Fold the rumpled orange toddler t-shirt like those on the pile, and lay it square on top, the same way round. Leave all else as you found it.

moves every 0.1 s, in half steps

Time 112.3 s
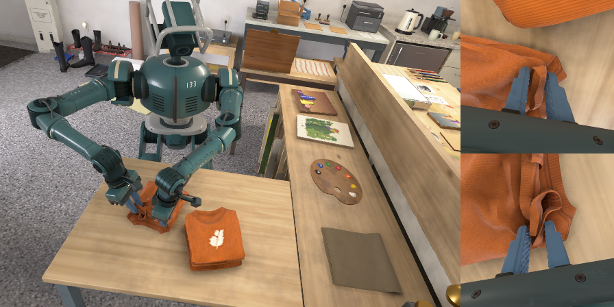C537 R446693414531595505473514405019e366633453 L473693405490598518474515405020e515631460

R501504494 L499502494
R497502488496500501500 L497502488498500500500
R496500482494500501500 L496500482494500501500
R495500477492500502500 L495500478492500502500
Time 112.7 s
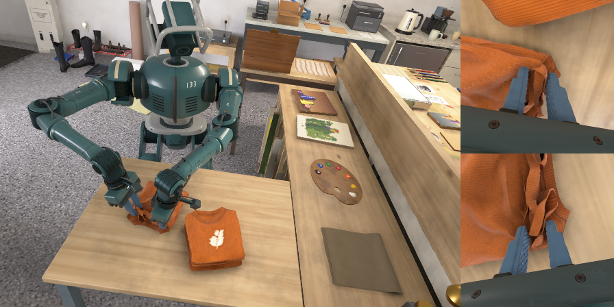C537 R445693412531595503473512404022e367634453 L472694403490598516473513404022e512632461

R495500475490500502500 L495500477490500502500
R493500475488500503500 L493500477488500503500
R493500477488500503503 L493498477489500504503
R495498478488500503500 L495496478489500504500
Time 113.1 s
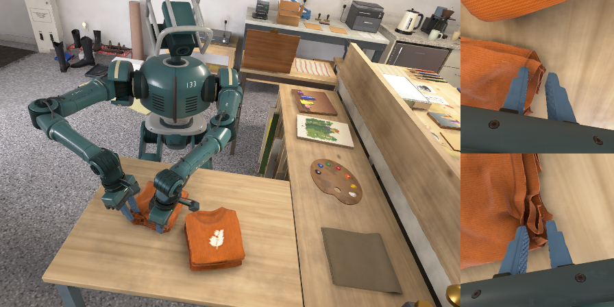C537 R444694407529595496473504404025e367633453 L471693398488599508473505404025e510633461

R496494482488500503505 L496494482488500503505
R497484488491500504500 L497484488490500502500
R496474493495500503508 L496476493494500501507e507478503
R500472498500500500500 L500472498500498500500
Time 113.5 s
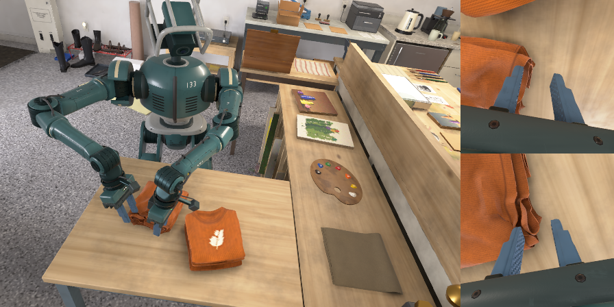C537 R443690404527596490473497404038e367631453 L471691395486599502473498404037e512630461

R501474504505500497507 L501474504504500499507
R501476506506500499500 L502476508506500499500
R502476508506500499506 L502476508506500499506
R504478509506500499500 L502478510506500499500
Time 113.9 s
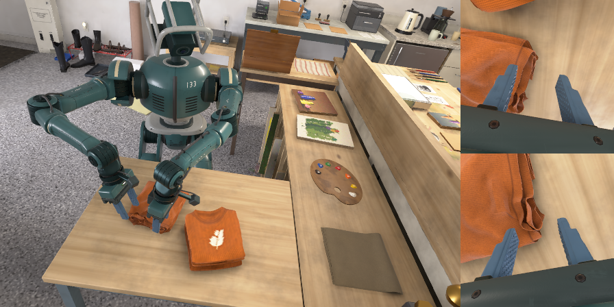C537 R444685405529596493473501404051e367629453 L471685396487599505474501404050e511627461

R503482512506500499504 L503482512506500499504
R503484512504500499500 L504484511506500499500
R503486512504500499500 L504486511
L501492506502500500500
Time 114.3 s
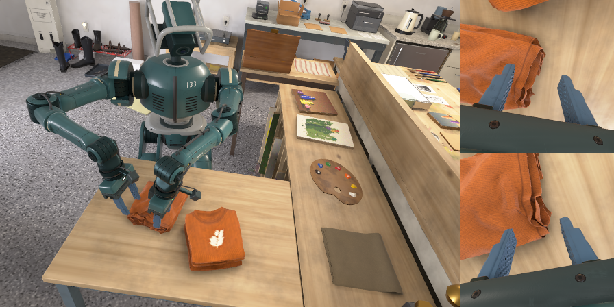C537 R444682407529596496473505404055e367628453 L471682399488599509474505404054e511626461

L500498502
hold
R500500500
hold
R504500501500498500500 L505500503 B500501497
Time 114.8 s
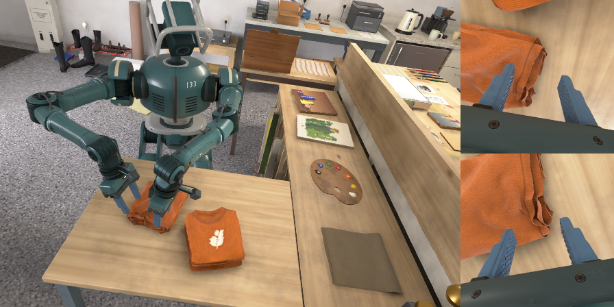C537 R444681408529596497473505404055e367628453 L471681399488599509474506404054e511626461

R511500502500496500500 L511500506500496500500 B502502493
R515500505500496500500 L518500508500494500500 B503503489
R519500504500494500500 L521500510500494500500 B505504485
R522500506500492500500 L523500513500494500500 B505506482
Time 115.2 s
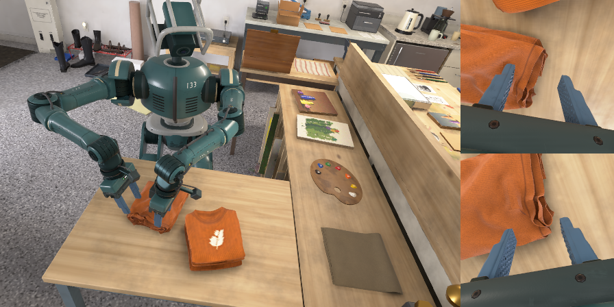C537 R445681408529596497474505404055e368628454 L472681399488599509474505404054e517624458

R524500507500492500500 L528500515500492500500 B506506480
R524500509500492500500 L530502514500492500500 B506506479
R524500507500492500500 L525500513500492500500e538486504 B506505480
R522500506500494500500 L521500514502492500500 B505505482
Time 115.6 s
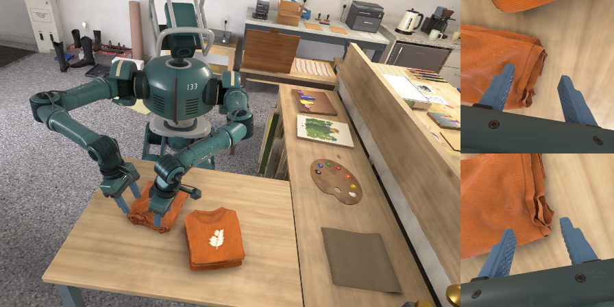C537 R444681408529596497474505404055e369628455 L472681399488599509474505404054e524622453

R517500504500494500500 L521498510 B504504486
R513500503 L514500507500496500500 B503503490
R507500503 L507500505 B502502494
hold
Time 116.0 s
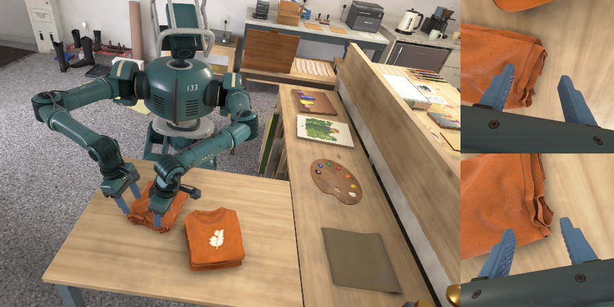C537 R445681408529596497473505404055e369628456 L471681399488599509474505404054e527621450

hold
hold
hold
R498508500504500499500 L502508502504500499500
R496516501508500498500 L503516503506500499500
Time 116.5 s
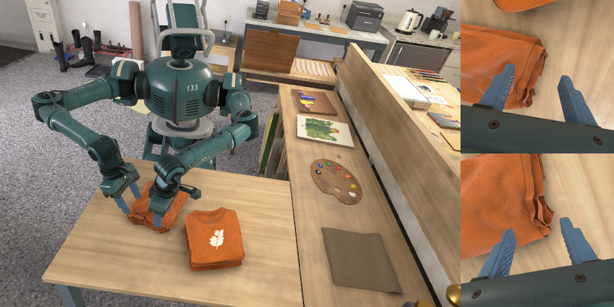C537 R444681408529596497473505404055e369629456 L472681399488599509474506404054e527622450

R496522501509500496500 L503522503510500498500
R496524501511500496497 L503524503512500497500
R496528501514500497500 L503528503512500497500
R496530501514500497500 L503530503512502497500
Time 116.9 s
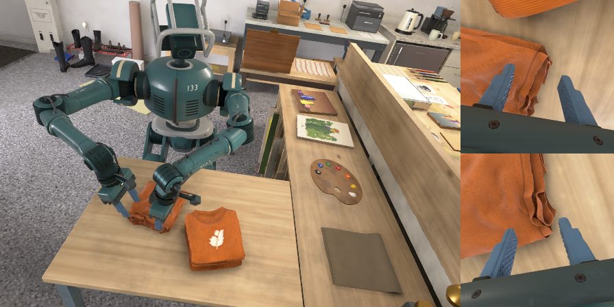C537 R443687408532595505473514405052e370632455 L472687400490598517474514404054e524626449

R498532500 L502532502509502496500
R500532502503500497500 L500532500
R500530500 L500530500
R500528500502500500500 L500528500
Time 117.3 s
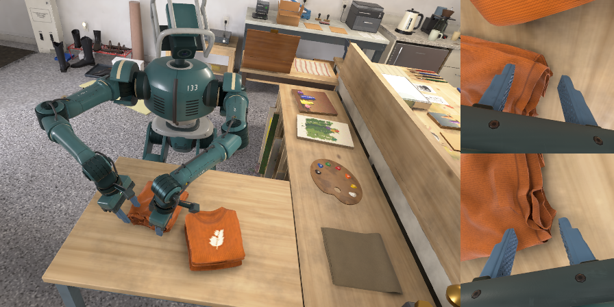C537 R443693408533594509474519405052e371636455 L473693400492597521473519405054e520630449

R500524500 L500524500
R500520500 L500518500
R500510500 L500510500
L500504500
